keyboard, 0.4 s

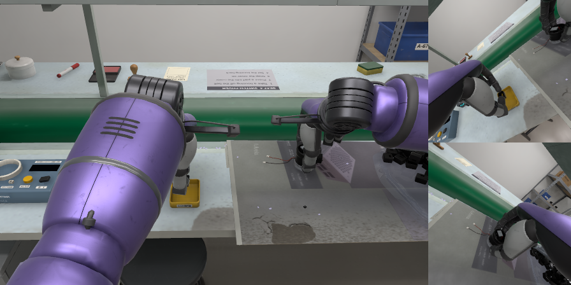R 269 586 785, 3 99 16, 16 -16 97, 54, tips 27 40 218, 41 120 219, 11 120 219, -17 70 116, -38 68 105. L -73 569 658, 0 100 1, 2 1 -100, 7, tips 29 -58 196, 31 -104 198, 11 -79 110, -18 -75 98, -39 -73 89. Camera 626, 1 57 82, 100 -1 0

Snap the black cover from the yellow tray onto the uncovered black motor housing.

R> x18 thumb 1 13 -3 index -1 -5 -2 middle 0 -4 -2 ring 0 1 -4 little 1 1 -4 L> r25 x7
